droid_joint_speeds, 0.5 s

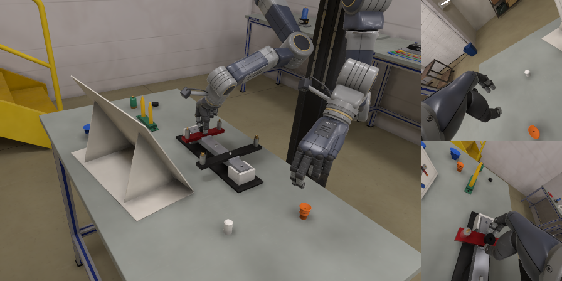R joints 101 -49 -91 70 -85 -92 115, 383 -82 83, 0 0 -100, -28 -96 0, 24, tips 14 26 124, 24 65 125, 5 65 125, -10 43 56, -22 42 50. L joints 70 12 -36 109 18 -83 -15, 421 398 194, 0 0 -100, -97 -24 0, 44, tips 15 -17 124, 23 -76 126, 6 -76 125, -10 -40 66, -21 -39 59. Torso joints 770. Base. Camera 962 792 635, -50 -71 -50, -83 55 5

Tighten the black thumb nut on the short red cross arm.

[-0.73, 0.38, 0.14, 0.53, 0.33, 0.48, -1.03, 0.62, 0.002, -0.011, 0.000, 0.000, 0.010, 0.000, 0.001, 0.011, 0.000, 0.001, -0.004, 0.011, 0.001, -0.004, 0.012, 0.00, 0.00, 0.00, 0.00, 0.00, 0.00, 0.00, 0.54, 0.000, 0.000, 0.000, 0.000, 0.000, 0.000, 0.000, 0.000, 0.000, 0.000, 0.000, 0.000, 0.000, 0.000, 0.000, 0.000, 0.000, 0.000, 0.000]
